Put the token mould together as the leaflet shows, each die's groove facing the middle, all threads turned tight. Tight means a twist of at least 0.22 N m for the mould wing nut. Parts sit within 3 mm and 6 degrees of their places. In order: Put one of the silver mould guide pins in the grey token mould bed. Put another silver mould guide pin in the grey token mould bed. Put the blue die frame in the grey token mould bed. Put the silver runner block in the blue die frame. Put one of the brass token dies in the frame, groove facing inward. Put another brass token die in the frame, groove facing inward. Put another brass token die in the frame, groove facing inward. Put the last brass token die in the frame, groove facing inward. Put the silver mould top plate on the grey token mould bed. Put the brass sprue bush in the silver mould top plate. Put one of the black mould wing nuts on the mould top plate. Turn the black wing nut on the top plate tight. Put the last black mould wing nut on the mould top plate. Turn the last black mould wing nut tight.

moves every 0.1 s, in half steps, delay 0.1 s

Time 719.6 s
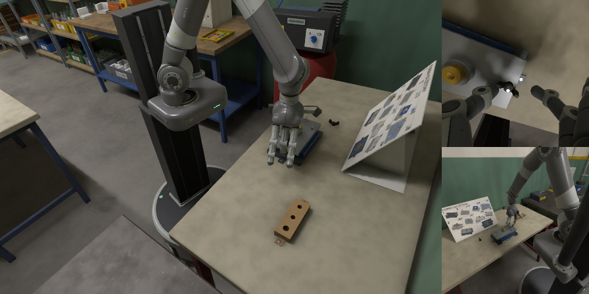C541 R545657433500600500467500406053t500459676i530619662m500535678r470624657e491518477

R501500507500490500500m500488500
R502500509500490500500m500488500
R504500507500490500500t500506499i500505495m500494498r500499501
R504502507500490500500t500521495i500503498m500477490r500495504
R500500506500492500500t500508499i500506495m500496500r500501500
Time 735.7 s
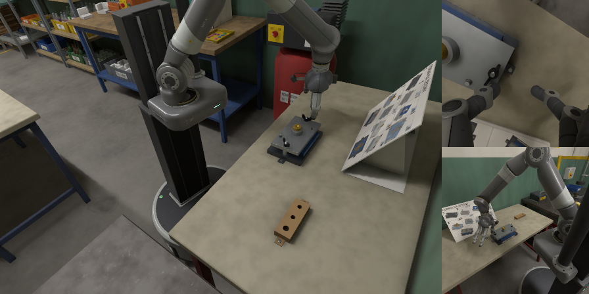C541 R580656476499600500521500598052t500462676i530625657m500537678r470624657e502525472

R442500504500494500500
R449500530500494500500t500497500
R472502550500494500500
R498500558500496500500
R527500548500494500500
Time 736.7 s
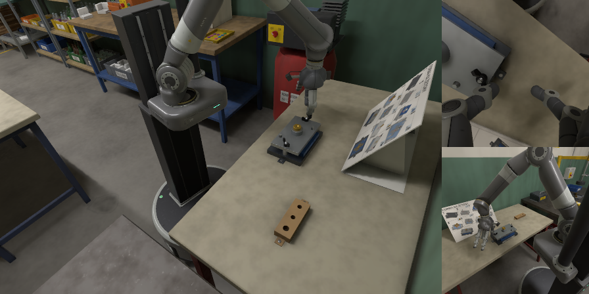C541 R580656484499600500510500600053t500461676i530625657m500537678r470624657e503525473

R470500449500494500500
R449500468500494500500t500498500
R442500496500494500500
R445500523500494500500t500497500
R466500546500494500500
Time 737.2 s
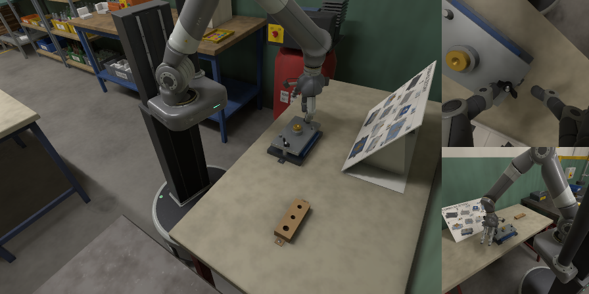C541 R570656475500600500504500600054t500461676i530625657m500537678r470624657e496521471

R491500559500494500500
R521502551500494500500
R542500535501494501500t500502500e532518514
R552500507501494501500t500503500
R552500480500492500500
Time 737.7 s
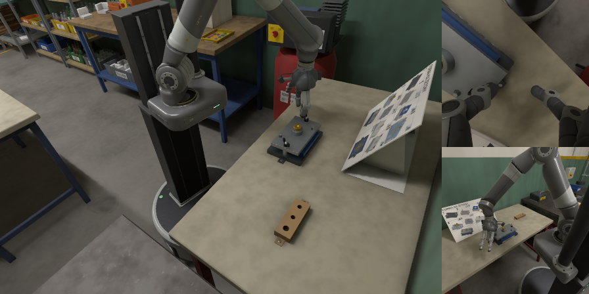C541 R574657487499600500498500600055t500460676i530625657m500537678r470624657e500523475

R532500455500492500500
R506500444500494500500
R477500448500494497500
R461500463500494497500
R470500481t500497500
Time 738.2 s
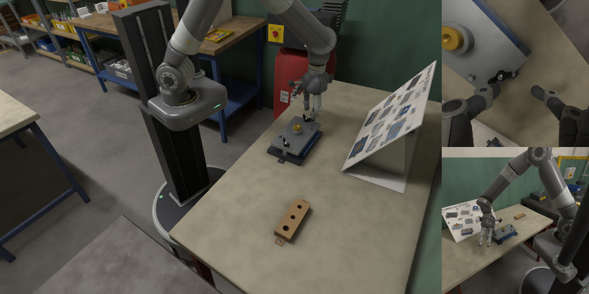C541 R575657476500600500491500600052t500462676i530625657m500537678r470624657e499523470

hold
hold
hold
hold
Rt500500501
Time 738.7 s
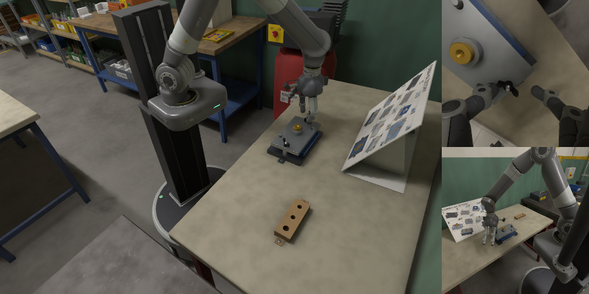C541 R573657474500600500491500600055t500460676i530625657m500537678r470624657e498523470

R499500499500498500500t500499500m500492500
R500500494500494500500m500488500
R500500492500492500500m500488500
R500500492500492500500m500488500
R500500492500490500500m500488500
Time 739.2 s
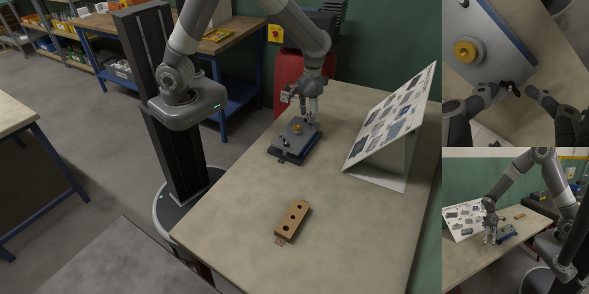C541 R573657473500600500485500599043t500459676i530625657m500524678r470624657e498523469

R500500492500490500500t500511498i500497502m500487495r500499501
R500500492500492500500t500503500i500500501m500498500r500500499
R502500493500494500500t500510501
R502500496500496500500t500510501i500502499m500503502
Rt500511500r500503497
